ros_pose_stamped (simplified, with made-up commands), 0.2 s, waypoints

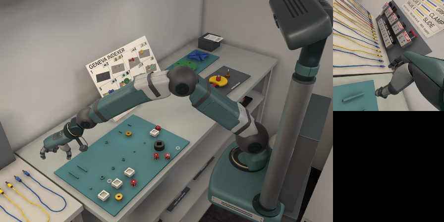R 696 347 107, 24 -2 -97, 77 61 17, 51, tips 15 2 125, 15 92 126, 6 43 74. Base. Camera -97 875 960, 40 -69 -60, -87 -50 -1
pose: {position: {x: 0.6958, y: 0.3471, z: 0.1071}, orientation: {x: 0.439, y: 0.891, z: 0.041, w: 0.112}}
gripper: {position: 0.0509}
thumb: {thumb_x: 0.0151, thumb_y: 0.0017, thumb_z: 0.1246}
index: {index_x: 0.0151, index_y: 0.0917, index_z: 0.1256}
middle: {middle_x: 0.0064, middle_y: 0.0435, middle_z: 0.0744}
base: {forward: 0.0000, left: 0.0000, turn_left: 0.000}

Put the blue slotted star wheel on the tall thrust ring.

pose: {position: {x: 0.6947, y: 0.3467, z: 0.1081}, orientation: {x: 0.440, y: 0.890, z: 0.041, w: 0.113}}
gripper: {position: 0.0508}
thumb: {thumb_x: 0.0148, thumb_y: 0.0014, thumb_z: 0.1246}
index: {index_x: 0.0151, index_y: 0.0919, index_z: 0.1256}
middle: {middle_x: 0.0064, middle_y: 0.0435, middle_z: 0.0738}
base: {forward: -0.0206, left: 0.0003, turn_left: -0.036}
